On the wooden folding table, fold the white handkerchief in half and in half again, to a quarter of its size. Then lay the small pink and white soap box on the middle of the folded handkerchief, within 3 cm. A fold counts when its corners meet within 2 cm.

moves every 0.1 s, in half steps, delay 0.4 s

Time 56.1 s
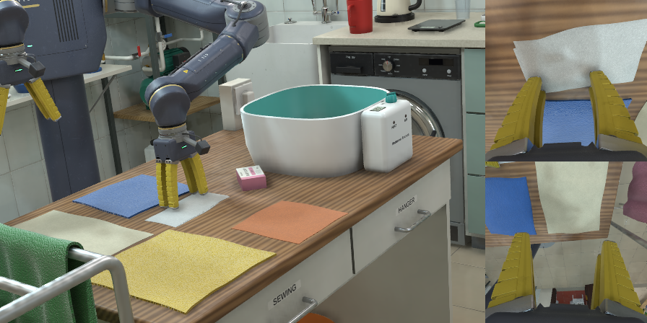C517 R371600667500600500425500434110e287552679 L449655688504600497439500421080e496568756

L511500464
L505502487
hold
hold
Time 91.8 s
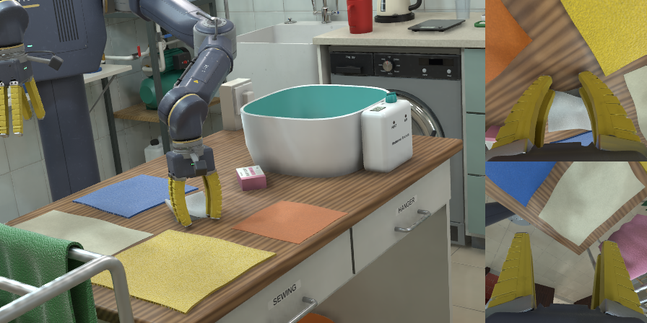C517 R371600667500600500491500400110e288561680 L459657654502600493408500461045e475576740

L504502506500492500508
L504502506500492500500
L503502503500494500500
L503502503500494500500
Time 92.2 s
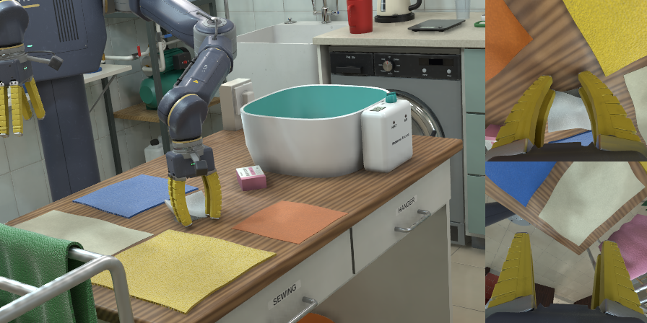C517 R371600667500600500491500400110e288561680 L460657655502600494409500458044e475576740

L503502503
hold
hold
hold
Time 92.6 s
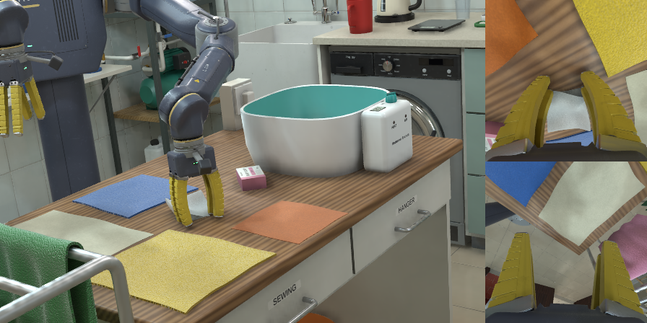C517 R371600667500600500491500400110e288561680 L460657656503600494411500454052e476576741

L502498501494500511500
L503492503487500523500
L505490504484500530500e548508542
L504488501484500530500
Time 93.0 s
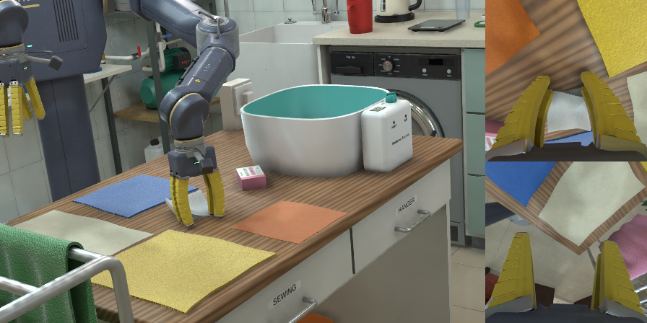C517 R371600667500600500491500400110e288561680 L461657656503600494412500452053e477576741

L502486501486500527500
L504484501488500521500
L502476501
L499472502501500498505
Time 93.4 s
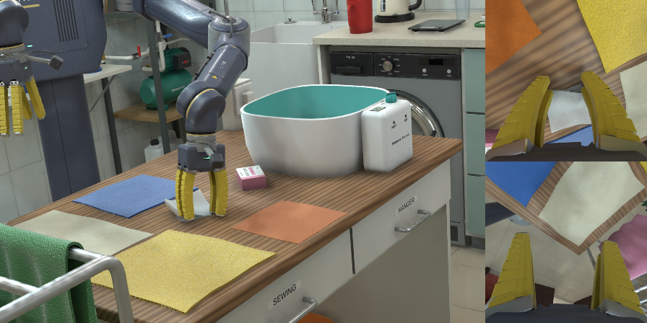C517 R371600667500600500491500400110e288561680 L461655656485598484414479453053e485577748

L497470501508496490500
L497474503515494484509
L493478506520492482500
L493480508520490480507
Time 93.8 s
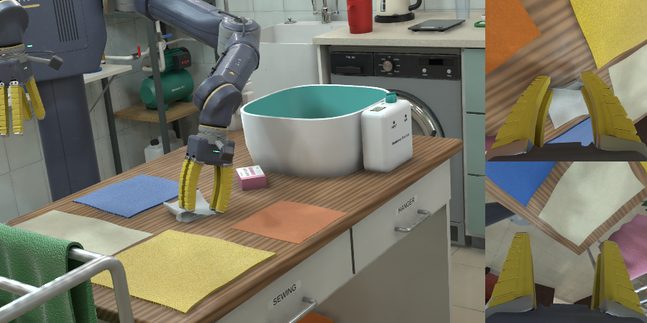C517 R371600667500600500491500400110e288561680 L462650657477595479416470455053e490577752

L492480510521490478500
L495482509520492480500
L496488505514494486500
L499496502
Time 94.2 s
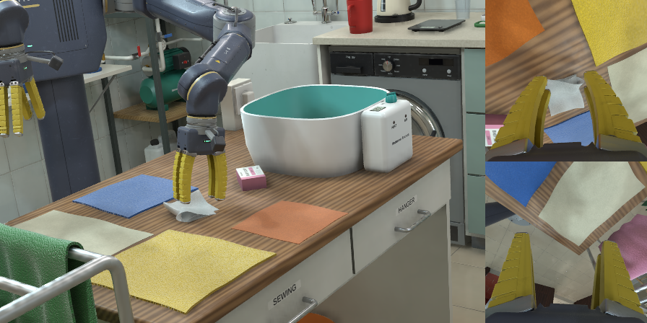C517 R371600667500600500491500400110e288561680 L460645658490599490416486447067e486570746

hold
hold
hold
hold
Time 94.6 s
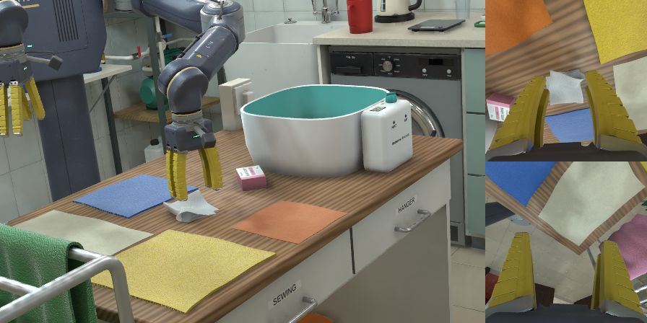C517 R371600667500600500491500400110e288561680 L460643659500600500418500442067e481566741

L504520495496504499482
L509538488491506495475
L509544488491504495500
L505536491493502495500
L503530497
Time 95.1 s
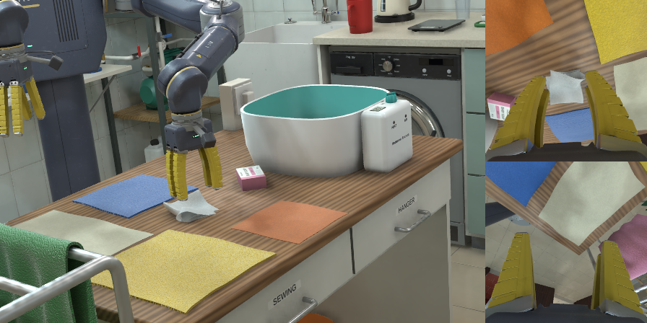C517 R371600667500600500491500400110e288561680 L460644659501600499418500443067e480567741

L503528499
L500528500
L500526500
L500516500
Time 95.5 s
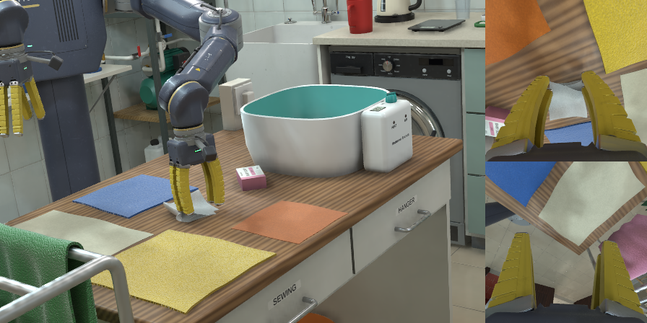C517 R371600667500600500491500400110e288561680 L461652657504600495416500445043e479572741

L500506500500500500497
hold
hold
hold
